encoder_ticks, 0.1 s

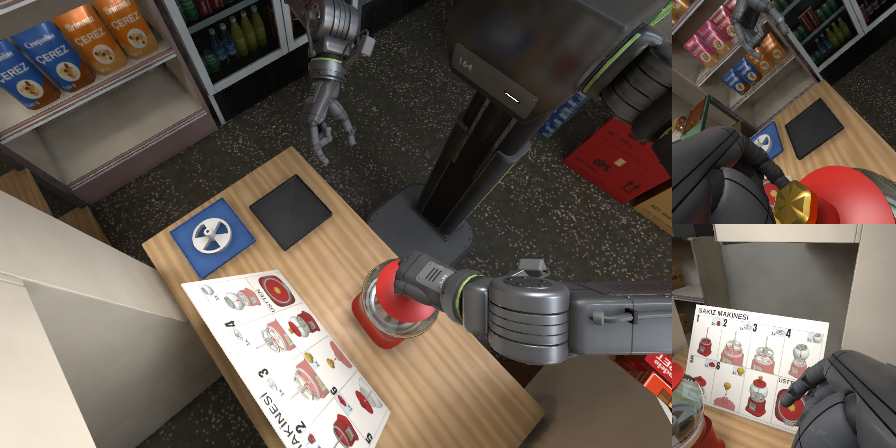R joints 70 59 -65 134 59 -57 90, 457 -74 1194, -2 65 -76, 100 3 0, 33, tips 13 8 105, 13 71 106, 5 37 63, -9 34 56, -18 33 50. L joints 104 55 -103 95 126 -62 -51, 514 187 1169, 0 0 -100, -13 99 0, 17, tips 12 -18 104, 13 -60 105, 5 -37 58, -8 -34 52, -18 -33 47. Torso joints 852. Base. Camera 682 199 1667, -25 -31 -92, -77 64 -1
2840,2724,1309,3568,2724,1401,3068,33,13,8,105,13,71,106,5,37,63,-9,34,56,-18,33,50,3235,2674,872,3129,3481,1344,1467,17,12,-18,104,13,-60,105,5,-37,58,-8,-34,52,-18,-33,47,852,0,0,2048

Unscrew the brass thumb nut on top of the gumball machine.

2841,2723,1309,3567,2725,1400,3068,34,13,7,105,13,71,106,5,37,63,-9,34,56,-18,33,49,3318,2717,785,3248,3313,1481,1830,2,14,-36,99,15,-42,100,5,-36,55,-8,-34,51,-17,-34,45,852,0,0,2048
